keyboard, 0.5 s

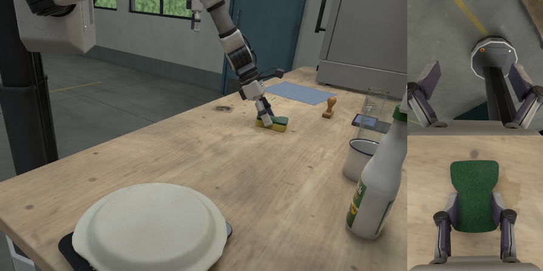R 238 321 864, 53 82 -22, -38 -1 -93, 46. L -32 117 1428, 0 100 0, 17 0 -98, 96. Camera 346, 3 42 91, 100 -8 0

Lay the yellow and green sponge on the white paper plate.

R> a25 r5 s63 x3 L> s1
